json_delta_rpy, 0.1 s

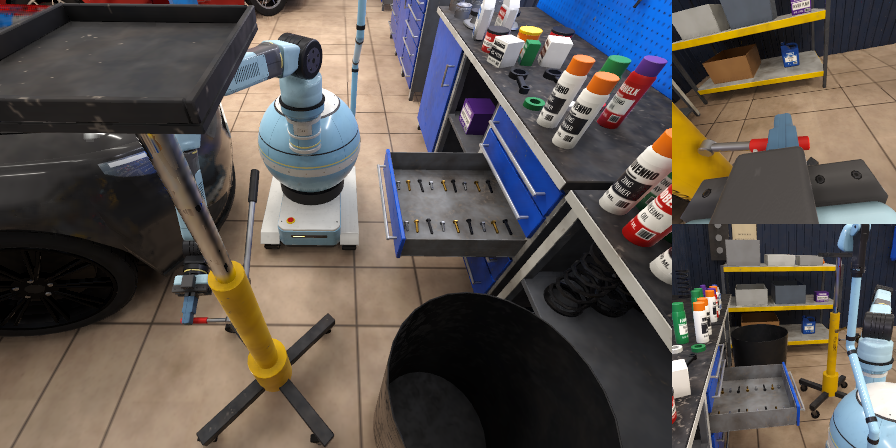R 1007 -263 154, 98 7 -21, 7 -100 0, 0. Camera 1355 141 967, -65 0 -76, -1 100 1

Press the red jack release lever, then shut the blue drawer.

{"arm": {"position": {"x": 0.8, "y": 0.2, "z": -1.4}}}
